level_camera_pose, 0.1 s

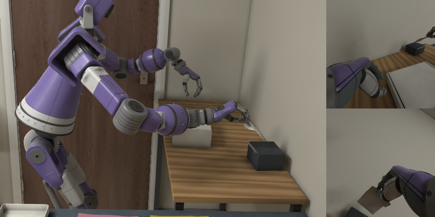R 354 563 1515, 86 50 11, 50 -87 6, 0, tips 15 42 124, 22 53 125, 4 52 126, -11 49 120. L 173 593 1915, 0 91 -42, -100 0 1, 22, tips 15 -28 124, 21 -65 125, 4 -66 126, -12 -66 122. Base. Camera 748, 2 33 94, 100 -6 0
R588641629586550511550413506000t500500500i500500500m500500500r500500500 L543648729500591458400500501022t500500500i500500500m500500500r500500500 B500500500

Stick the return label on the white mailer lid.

R585639633586550510550414506000t500514495i499491496m500494497 Lm500499500
